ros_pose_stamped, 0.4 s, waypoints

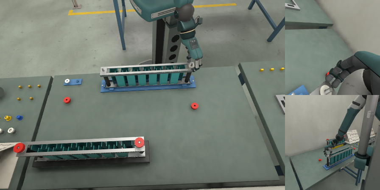R 27 493 155, -3 0 -100, 1 100 0, 35, tips 15 21 125, 25 71 126, 6 71 125. Base. Camera 421 900 773, -16 -48 -86, -93 38 -4
pose: {position: {x: 0.0271, y: 0.4931, z: 0.1546}, orientation: {x: -0.005, y: -1.000, z: 0.002, w: 0.016}}
gripper: {position: 0.0347}
thumb: {thumb_x: 0.0150, thumb_y: 0.0212, thumb_z: 0.1248}
index: {index_x: 0.0247, index_y: 0.0712, index_z: 0.1258}
middle: {middle_x: 0.0058, middle_y: 0.0706, middle_z: 0.1252}
base: {forward: 0.0000, left: 0.0000, turn_left: 0.000}

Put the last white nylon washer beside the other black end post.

pose: {position: {x: 0.0326, y: 0.4910, z: 0.1828}, orientation: {x: -0.009, y: -1.000, z: 0.002, w: 0.016}}
gripper: {position: 0.0343}
thumb: {thumb_x: 0.0151, thumb_y: 0.0223, thumb_z: 0.1248}
index: {index_x: 0.0236, index_y: 0.0712, index_z: 0.1257}
middle: {middle_x: 0.0068, middle_y: 0.0714, middle_z: 0.1252}
base: {forward: 0.0001, left: 0.0000, turn_left: 0.000}
